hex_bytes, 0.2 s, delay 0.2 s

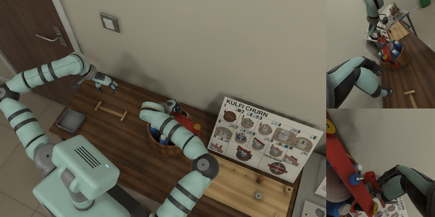R 19 1099 611, 41 91 -9, 39 -8 92, 13, tips 13 27 104, 18 52 106, 4 52 106. L -282 1059 711, 0 100 0, -100 0 5, 42, tips 13 -12 104, 18 -67 105, 3 -66 105. Base. Camera 1352, -3 86 50, 100 4 0

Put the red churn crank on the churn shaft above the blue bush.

8187F883F7D78177DDFE98008008007F77EF7F88008008008008008008008008007C4800800800800800800800800800800800800
